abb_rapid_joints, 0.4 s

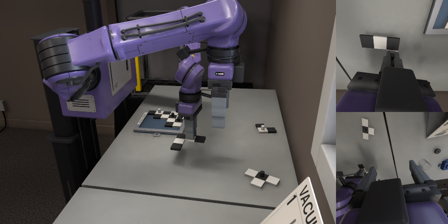R joints 138 53 54 81 73 123 159, 527 -370 1117, 0 0 -100, 0 -100 0, 94. L joints 113 -8 67 83 -39 -82 -85, 414 -131 917, 1 0 -100, 16 99 0, 12. Torso joints 713. Base. Camera 577 -1015 1423, -24 87 -43, 97 24 -4
T_ROB_R: MoveAbsJ [138.0,53.4,54.4,81.4,72.8,123.1,158.7], vmax, fine, tool0;
T_ROB_R: g_MoveTo 94.0;
T_ROB_L: MoveAbsJ [113.3,-7.9,67.4,82.7,-39.1,-82.0,-84.6], vmax, fine, tool0;
T_ROB_L: g_MoveTo 11.7;
Set_torso [713.1];
Set_base [0.0,0.0,0.0];

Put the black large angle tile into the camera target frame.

T_ROB_R: MoveAbsJ [138.0,53.4,54.4,81.5,72.7,123.1,158.7], vmax, fine, tool0;
T_ROB_L: MoveAbsJ [121.8,-3.3,63.8,95.8,-36.6,-74.3,-64.7], vmax, fine, tool0;
T_ROB_L: g_MoveTo 0.4;
